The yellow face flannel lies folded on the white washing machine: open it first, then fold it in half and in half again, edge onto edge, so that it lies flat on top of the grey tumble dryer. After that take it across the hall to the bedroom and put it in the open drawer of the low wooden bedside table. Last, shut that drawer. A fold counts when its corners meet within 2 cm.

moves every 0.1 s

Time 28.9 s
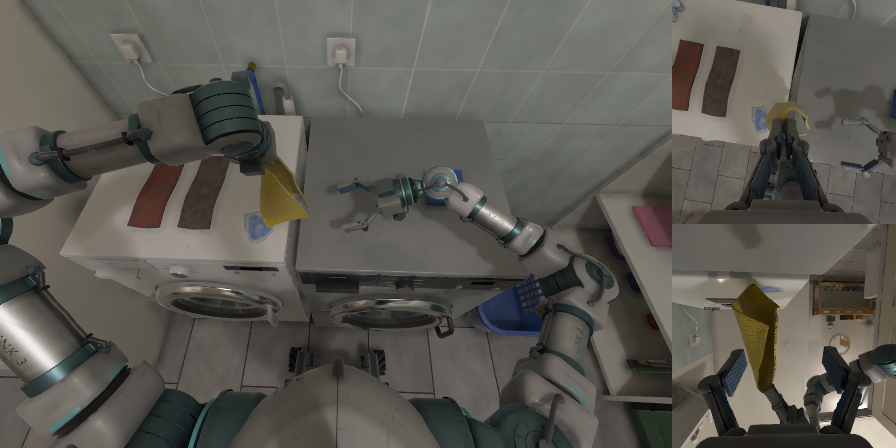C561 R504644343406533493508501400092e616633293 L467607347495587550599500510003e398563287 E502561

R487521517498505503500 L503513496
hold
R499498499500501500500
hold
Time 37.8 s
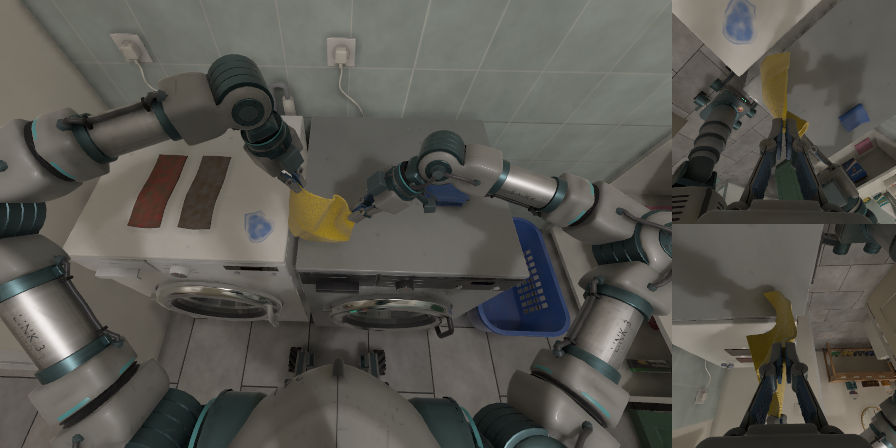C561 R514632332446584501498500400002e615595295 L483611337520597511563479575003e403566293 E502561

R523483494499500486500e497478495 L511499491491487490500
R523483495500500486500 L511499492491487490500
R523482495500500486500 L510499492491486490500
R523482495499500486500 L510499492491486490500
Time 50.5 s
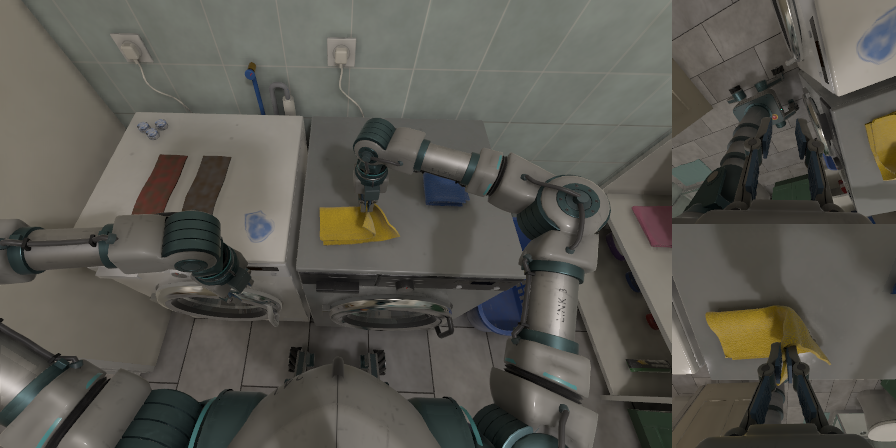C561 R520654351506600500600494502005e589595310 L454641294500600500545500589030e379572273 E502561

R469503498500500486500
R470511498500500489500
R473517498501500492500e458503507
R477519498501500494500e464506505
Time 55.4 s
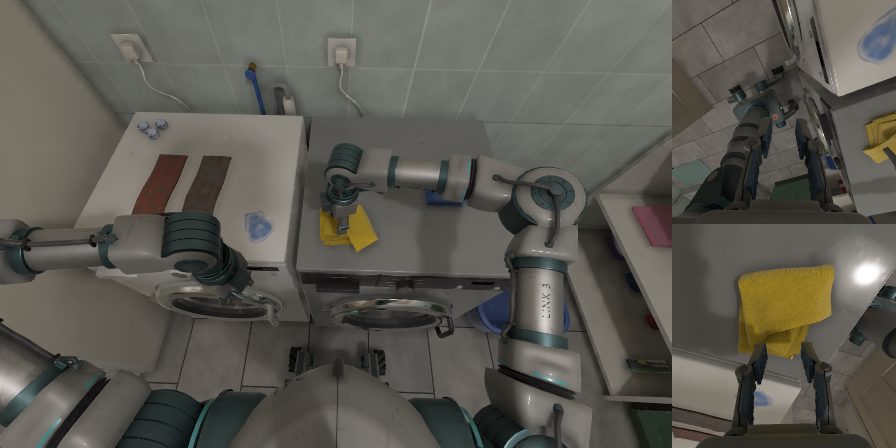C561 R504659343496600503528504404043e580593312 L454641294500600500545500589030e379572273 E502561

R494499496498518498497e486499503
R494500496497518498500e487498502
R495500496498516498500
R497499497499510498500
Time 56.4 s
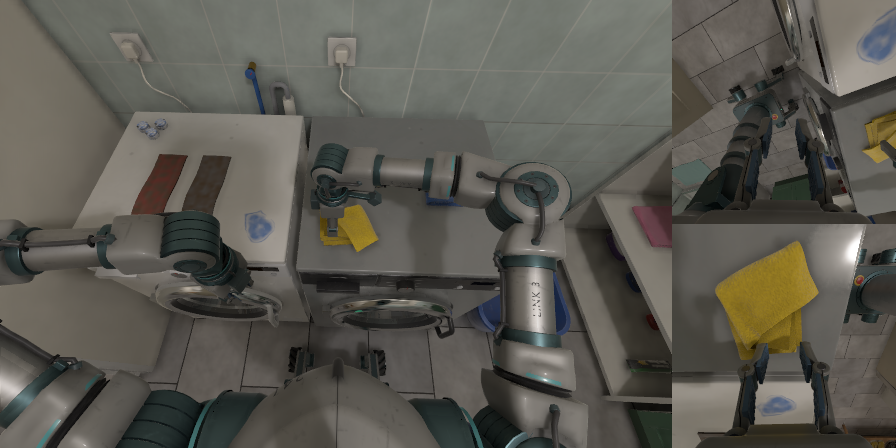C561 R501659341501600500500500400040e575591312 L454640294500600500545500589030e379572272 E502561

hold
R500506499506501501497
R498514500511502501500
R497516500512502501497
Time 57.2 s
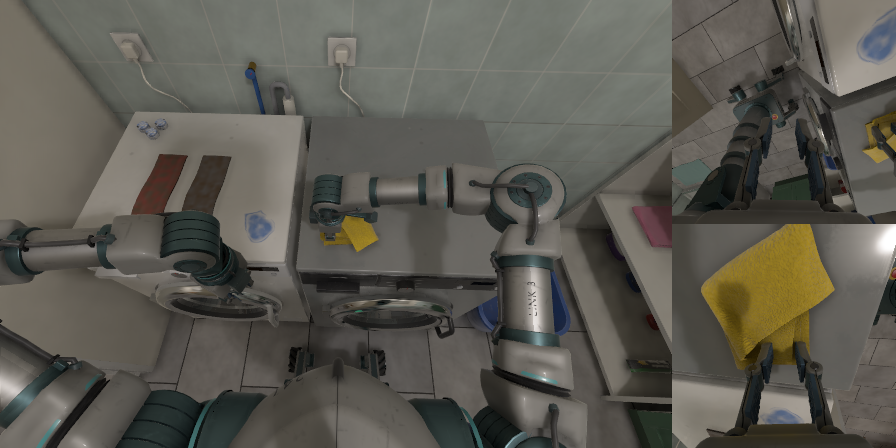C561 R500669342500599517496517402024e574592313 L454640294500600500545500589030e379572272 E502561

R501501504500500500483
R501498504
R501498504500500500492
R501499505500500500494
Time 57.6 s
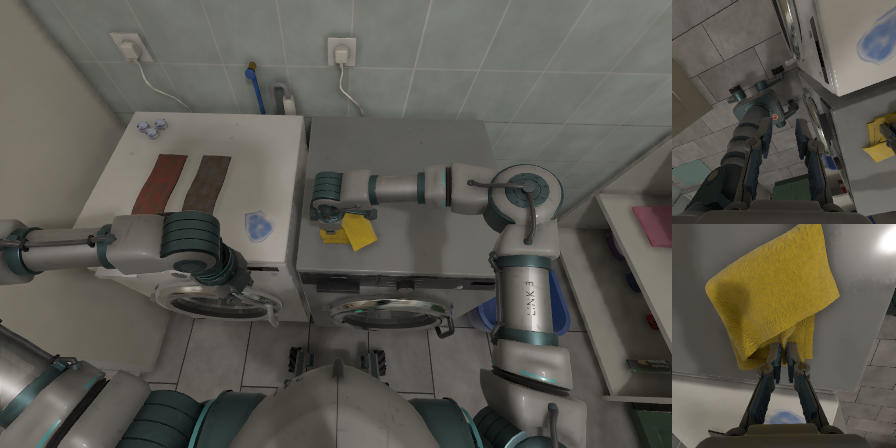C561 R500669344500599517496517402005e574593313 L454640294500600500545500589030e379572273 E502561

R501499504
hold
R501498500
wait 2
R501496492
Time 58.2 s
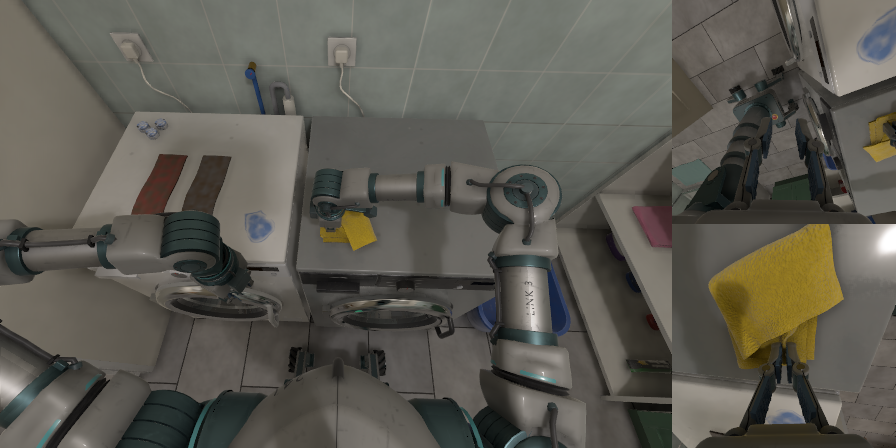C561 R500669345500599517496517401004e574593313 L454640294500600500545500589030e379572273 E502561

R501494486
R501495482
R500498483500500500511
R500499489
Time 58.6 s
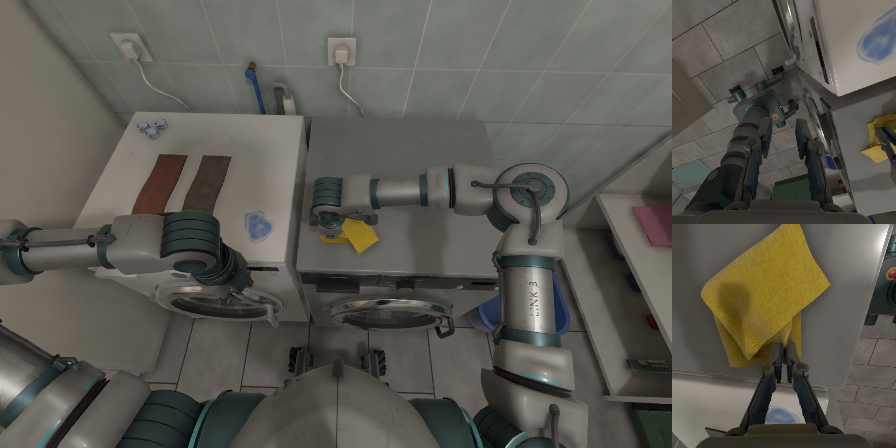C561 R500668339500599517496517402007e575592313 L454640294500600500545500589030e379572273 E502561

R501498495500500500523
R501496497
R502494498500500500507
R505485497
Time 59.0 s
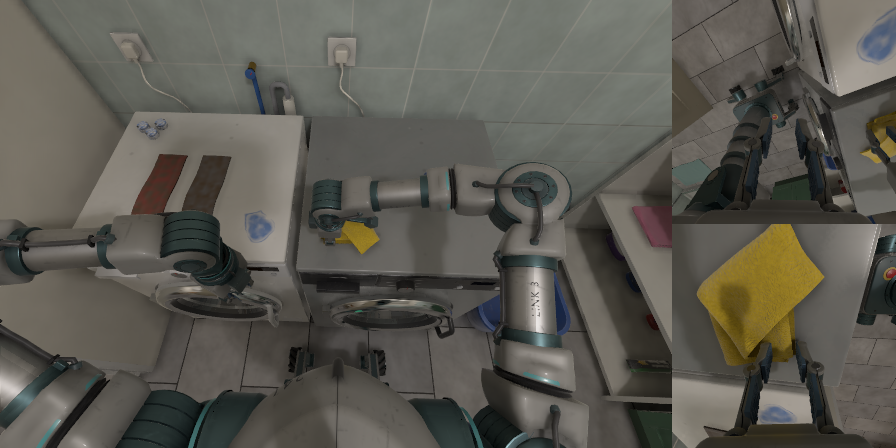C561 R500667338500599517496517402031e575591312 L454640294500600500545500589030e379572272 E502561

R511477494499501501507
R521480491495505501500
R530490490491509501508e525497493
R536496489488511501500
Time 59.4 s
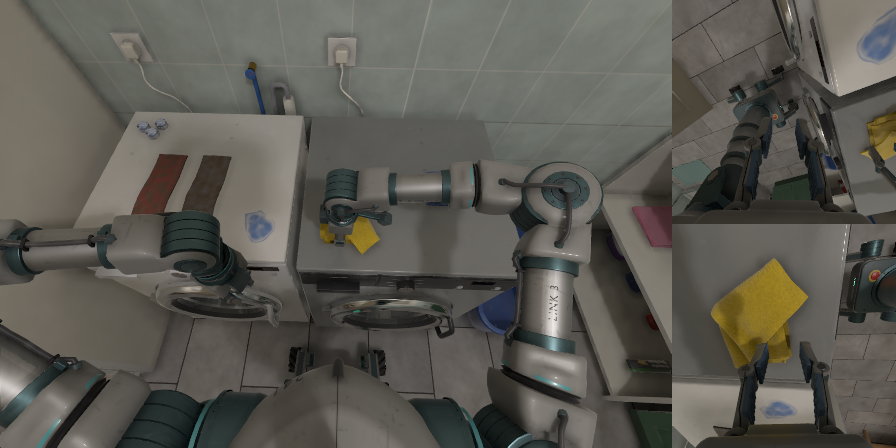C561 R508661335500599511489511401046e584588310 L454641294500600500545500589030e380572273 E502561

R535497489489511501500
R522499492493507501500
R508499497
hold
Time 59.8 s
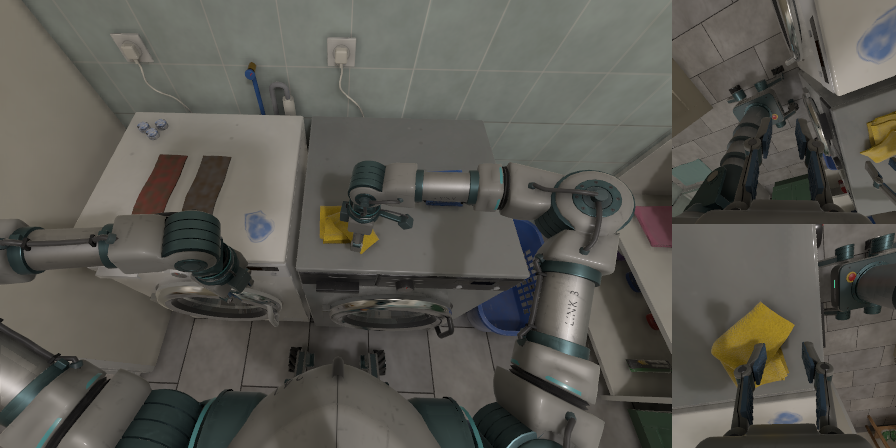C561 R517660332499600500479500402046e592589307 L454641294500600500545500589030e379572273 E502561

R500499499
hold
hold
R504507497506498499500
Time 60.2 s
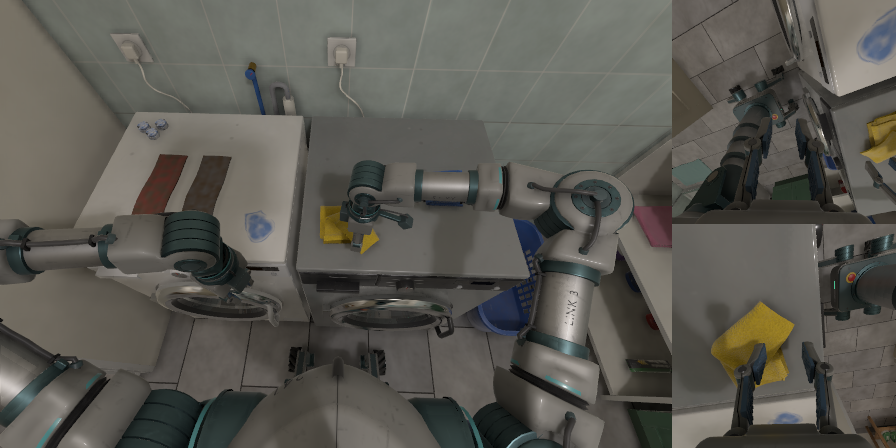C561 R517661332499600500479500402046e592589307 L454641294500600500545500589030e379573273 E502561

R507515495512496498497
R508518495514496497497
R507517496512496498500
R504515497508497499500
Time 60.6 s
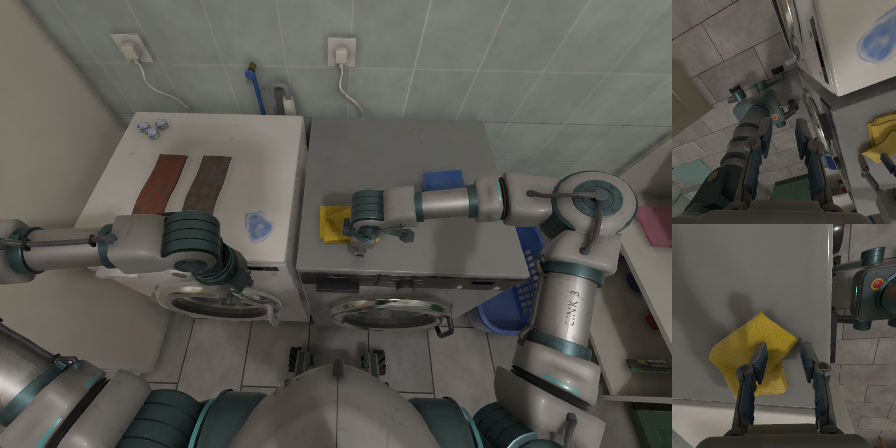C561 R519668331502598518485518403043e593589307 L454641295500600500545500589030e379573273 E502561

R502512498503499500490
R501506500
R501502501500500500490
R501500502500500500490
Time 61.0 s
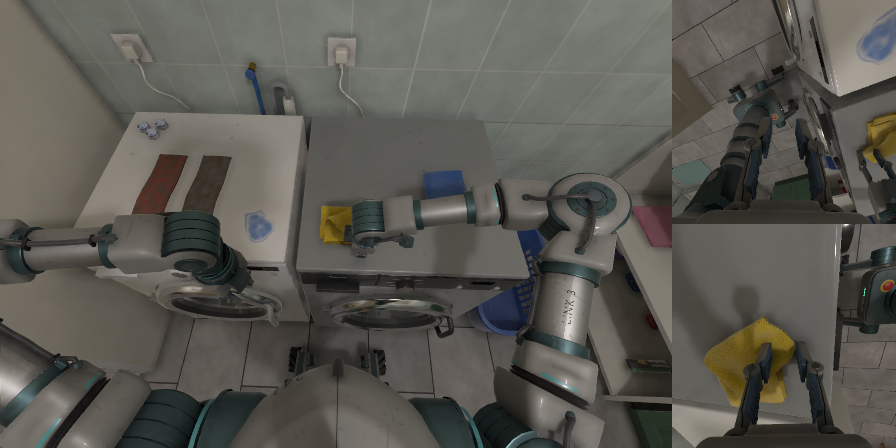C561 R520672331502598521486521403025e593591307 L454641295500600500545500589030e379572273 E502561

R501500502500500500490
R502499502500500500490
R502500502499500500492
R502500502499500500493
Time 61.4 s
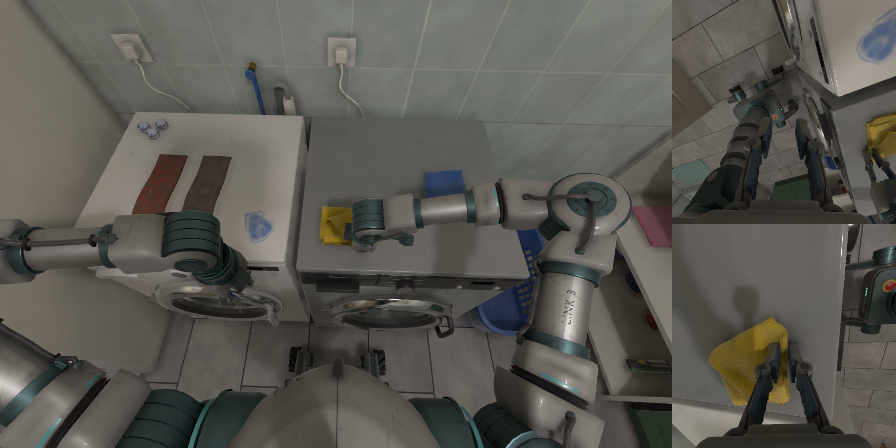C561 R520671333502598521486521403006e593591308 L454641295500600500545500589030e379573273 E502561

R501500501
hold
R501501500
hold
hold
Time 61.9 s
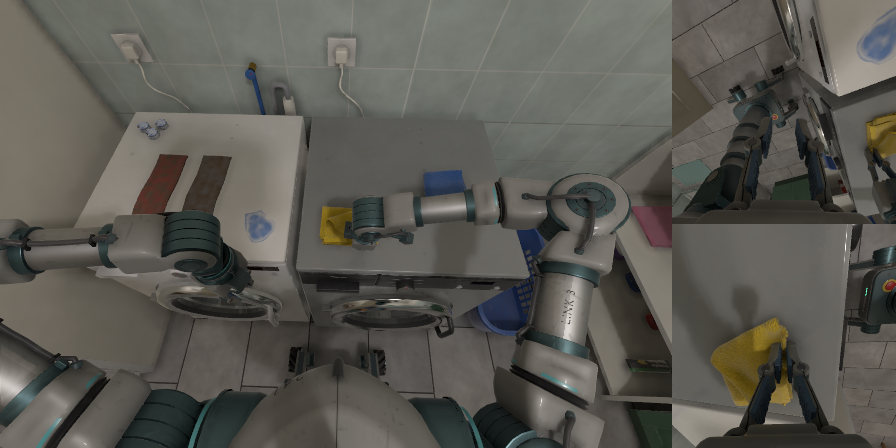C561 R520671333502598521486521403005e593591308 L454641295500600500545500589030e379573273 E502561

R495488504500505500500
R489477509500511500500e485487502
R485473512500513500500e479485503
R483477511499513500500
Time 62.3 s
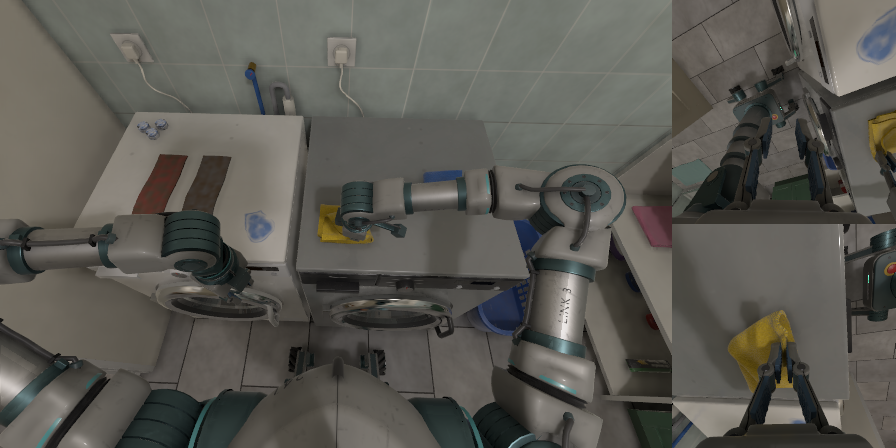C561 R515663337505598520472521406005e588587308 L454641295500600500545500589030e379573273 E502561

R480483510500515500500
R478490510500516500500
R477496509500517500500
R477501506500517500500
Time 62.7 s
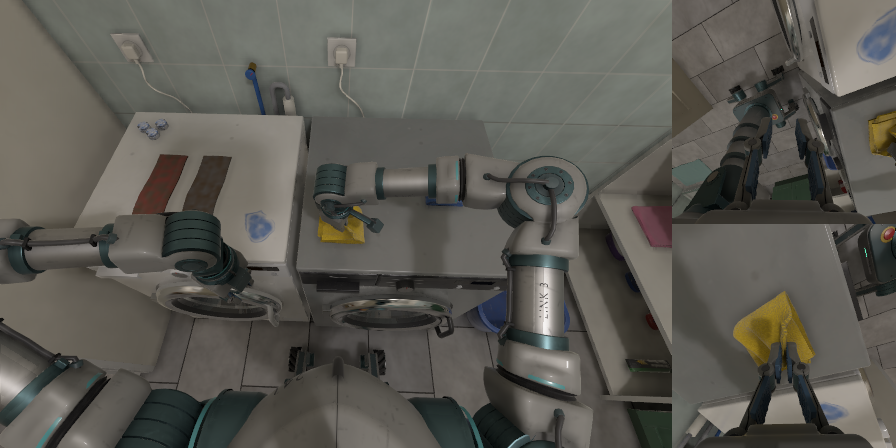C561 R505660342510598517451520415005e576586311 L454641295500600500545500589030e379572273 E502561

R479507501501516500500
R481511497501516501500
R486513494500513501500
R491512494500509500500
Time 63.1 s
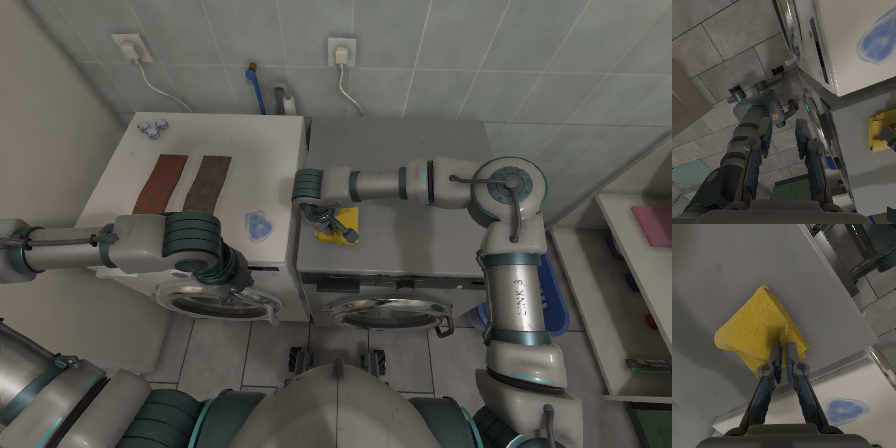C561 R498666341514598515434520428005e566588313 L454641295500600500545500589030e380572273 E502561

R496507495500505500500
hold
hold
R501498499
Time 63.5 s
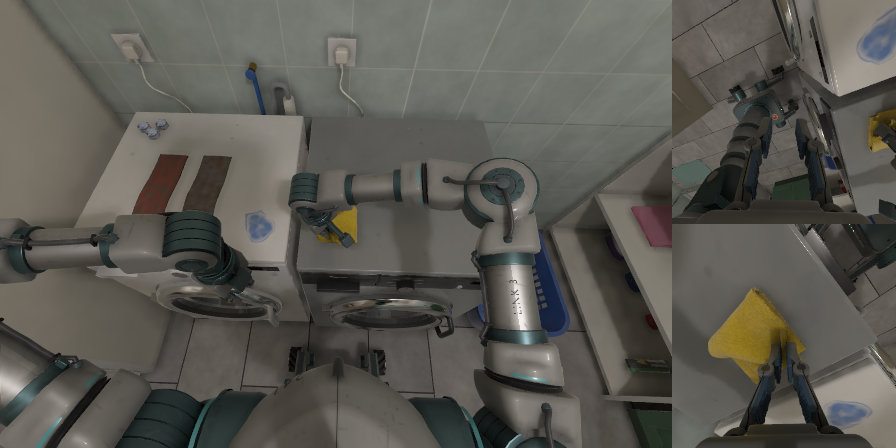C561 R497667340514598515432520430005e564589314 L454641295500600500545500589030e380572273 E502561

hold
R499498500
R497498500501500500514
R496498498
R496497495500500500528
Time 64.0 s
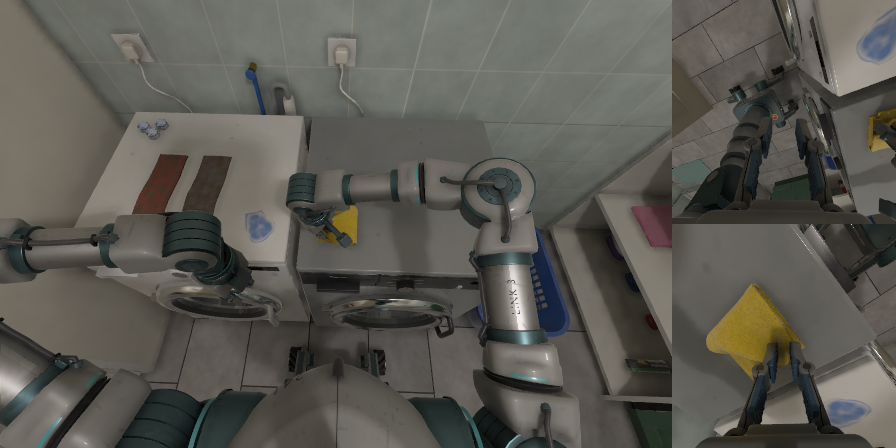C561 R496667340514598515432521430020e563589314 L454641295500600500545500589030e380572273 E502561

R496497494
R497495494
R500483496
R503472498500499501500
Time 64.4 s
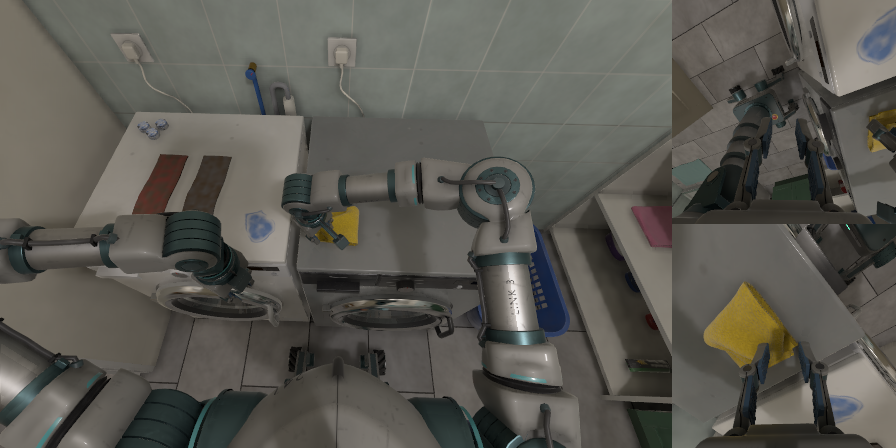C561 R494664338514598515432521430038e562588313 L455641295500600500545500589030e380572273 E502561

R505474503499494501500
R505485507497488501500
R505493510496484502500
R504497511495483502500
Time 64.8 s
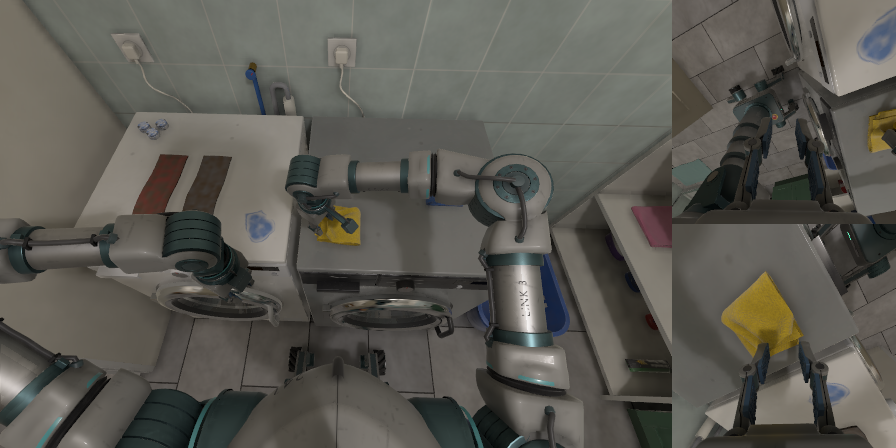C561 R496657341510599513443517419038e566586313 L455641295500600500545500589030e380572273 E502561

R505498511496483502500
R504498510496482502500
R504497511496482502500
R505497511496483502500
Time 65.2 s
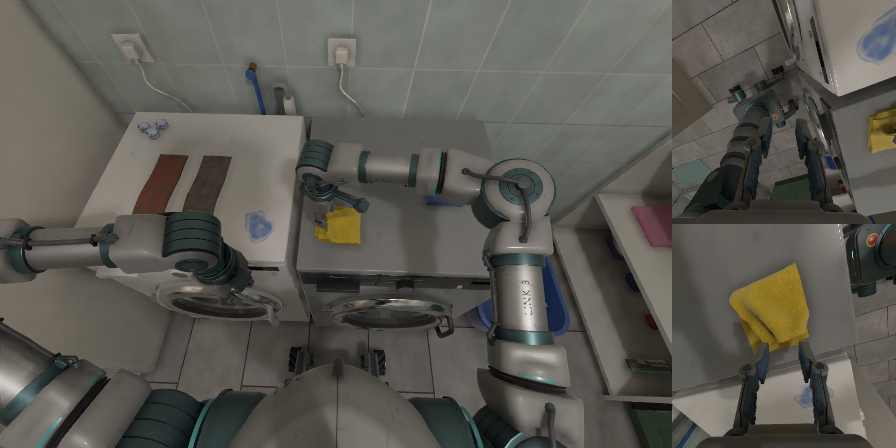C561 R497656346504600508466509406038e569590313 L454641295500600500545500589030e380572273 E502561

R505498511496483502500
R504498511496483502503
R504498511496483502500
R504497510496484501500
